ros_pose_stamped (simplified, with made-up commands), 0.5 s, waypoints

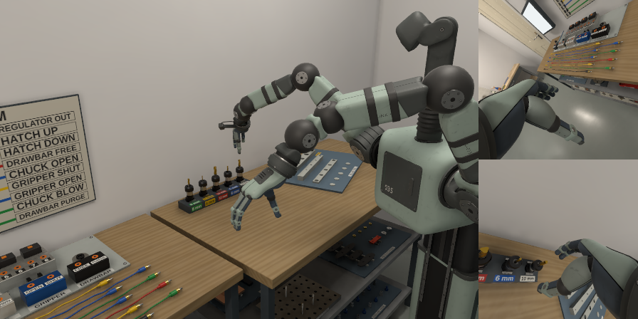R 360 -673 1053, -1 1 -100, -20 -98 0, 61, tips 13 3 104, 20 76 105, 6 76 105, -8 33 56. L 569 72 1155, 0 0 -100, -100 0 0, 81, tips 13 10 103, 18 -89 104, 3 -89 105, -11 -90 102. Base. Camera 848 796 1579, -30 -89 -35, -94 33 -3
right_pose: {position: {x: 0.3602, y: -0.6730, z: 1.0534}, orientation: {x: -0.995, y: 0.102, z: 0.004, w: 0.002}}
right_gripper: {position: 0.0611}
right_thumb: {thumb_x: 0.0125, thumb_y: 0.0027, thumb_z: 0.1042}
right_index: {index_x: 0.0198, index_y: 0.0763, index_z: 0.1053}
right_middle: {middle_x: 0.0056, middle_y: 0.0765, middle_z: 0.1050}
right_ring: {ring_x: -0.0081, ring_y: 0.0334, ring_z: 0.0556}
left_pose: {position: {x: 0.5693, y: 0.0721, z: 1.1553}, orientation: {x: 0.707, y: -0.707, z: -0.001, w: 0.001}}
left_gripper: {position: 0.0806}
left_thumb: {thumb_x: 0.0126, thumb_y: 0.0103, thumb_z: 0.1033}
left_index: {index_x: 0.0177, index_y: -0.0890, index_z: 0.1043}
left_middle: {middle_x: 0.0034, middle_y: -0.0895, middle_z: 0.1053}
left_ring: {ring_x: -0.0106, ring_y: -0.0901, ring_z: 0.1021}
base: {forward: 0.0000, left: 0.0000, turn_left: 0.000}

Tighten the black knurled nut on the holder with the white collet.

right_pose: {position: {x: 0.3702, y: -0.6507, z: 1.0770}, orientation: {x: -0.989, y: -0.149, z: 0.002, w: 0.004}}
right_thumb: {thumb_x: 0.0122, thumb_y: 0.0029, thumb_z: 0.1041}
right_index: {index_x: 0.0198, index_y: 0.0758, index_z: 0.1053}
right_middle: {middle_x: 0.0056, middle_y: 0.0767, middle_z: 0.1050}
right_ring: {ring_x: -0.0081, ring_y: 0.0334, ring_z: 0.0557}
left_pose: {position: {x: 0.5701, y: 0.0717, z: 1.1549}, orientation: {x: 0.707, y: -0.707, z: -0.001, w: 0.001}}
base: {forward: 0.0000, left: 0.0001, turn_left: 0.000}
